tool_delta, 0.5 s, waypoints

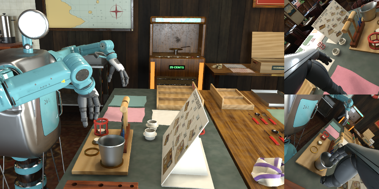R -176 337 837, 0 100 0, 19 0 98, 50, tips 16 14 125, 21 80 126, 4 79 125. L -145 373 1500, -10 99 2, -85 -10 51, 95, tips 15 8 124, 21 -101 125, 4 -102 125. Base. Camera 601, 0 28 96, 100 -1 0

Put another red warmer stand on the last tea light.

R500500500500500500501t500500500m500500500 L460477472507501430500t500499500i500500500m500501500 B500500500
